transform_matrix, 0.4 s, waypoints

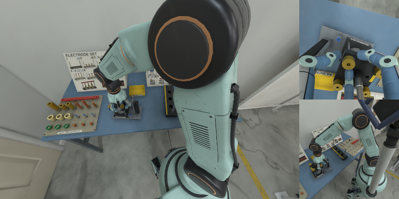R 394 204 1009, -1 0 -100, 58 81 -1, 35, tips 0 -25 146, 23 13 147, -22 13 146. Base. Head -24 54. Camera 39 180 1520, 53 -24 -81, -41 -91 0
matrix: -0.811 0.584 -0.005 0.394 0.584 0.811 -0.003 0.204 0.003 -0.005 -1.000 1.009; gripper: 0.035; thumb: 0.000 -0.025 0.146; index: 0.023 0.013 0.147; middle: -0.022 0.013 0.146
base: 0.000 0.000 0.000
head: -0.419 0.948

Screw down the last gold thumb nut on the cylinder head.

matrix: -0.810 0.587 -0.005 0.395 0.587 0.810 -0.003 0.204 0.003 -0.005 -1.000 1.010; gripper: 0.027; thumb: 0.000 -0.021 0.146; index: 0.019 0.011 0.147; middle: -0.018 0.011 0.146
